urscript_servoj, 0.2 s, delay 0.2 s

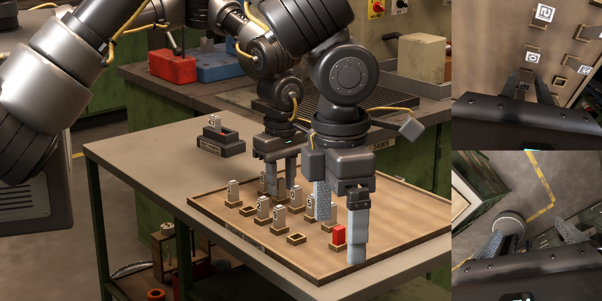R joints 137 -14 128 115 49 32 172, 461 -389 1089, 0 0 -100, 0 -100 0, 110. L joints 100 21 -115 94 -68 8 95, 547 183 899, 0 0 -100, -92 -39 0, 35. Torso joints 731. Camera 173 -1159 1510, 18 92 -35, 98 -20 -4
servoj([2.3903, -0.2371, 2.2266, 2.0058, 0.8623, 0.5540, 3.0099]) # right
rq_move(0) # right
servoj([1.7455, 0.3695, -2.0104, 1.6361, -1.1871, 0.1367, 1.6535]) # left
rq_move(173) # left
set_torso([0.731])

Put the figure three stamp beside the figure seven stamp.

servoj([2.3905, -0.2370, 2.2261, 2.0066, 0.8623, 0.5538, 3.0090]) # right
servoj([1.7456, 0.3689, -2.0115, 1.6355, -1.1860, 0.1367, 1.6447]) # left
rq_move(254) # left
